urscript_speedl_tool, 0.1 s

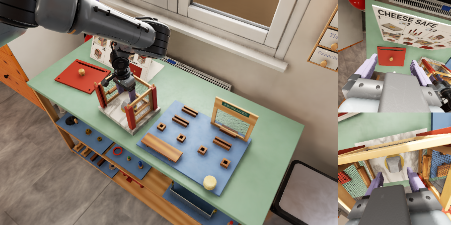R -200 860 785, 0 100 0, 77 0 -64, 67. L -393 639 1173, 0 100 0, 84 0 -55, 94. Base. Camera 978, 0 79 62, 100 0 0

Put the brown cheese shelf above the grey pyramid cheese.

speedl(in_tool([-0.001, -0.004, -0.075, 0.00, 0.00, 0.00]), a=5) # right
rq_move(72) # right
speedl(in_tool([0.000, 0.000, 0.000, 0.00, 0.00, 0.00]), a=5) # left
rq_move(0) # left
set_base([0.000, 0.000, 0.00])
